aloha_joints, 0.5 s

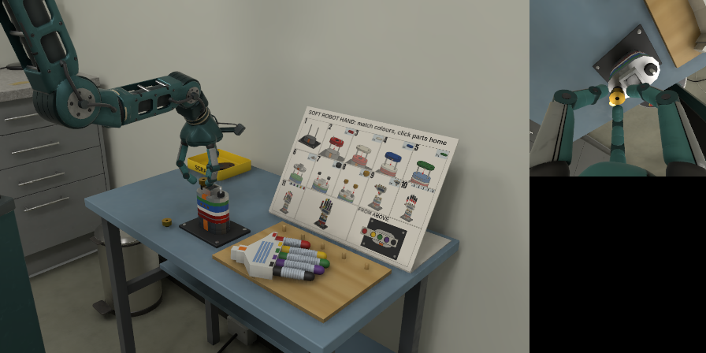R joints 18 8 84 12 -54 161, 477 -105 133, 0 0 -100, -100 4 0, 32, tips 0 -25 152, 20 12 151, -21 12 152. Torso joints 830. Base. Camera -506 -655 590, 86 34 -38, 37 -93 -1
[0.307, 0.133, 1.468, 0.218, -0.934, 2.804, 0.22, 0.000, -0.025, 0.152, 0.020, 0.012, 0.151, -0.021, 0.012, 0.152, 0.830, 0.000, 0.000, 0.000]

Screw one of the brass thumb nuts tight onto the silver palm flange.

[0.312, 0.135, 1.465, 0.242, -0.941, 2.765, 0.28, 0.000, -0.029, 0.152, 0.025, 0.014, 0.152, -0.025, 0.015, 0.152, 0.830, 0.000, 0.000, 0.000]
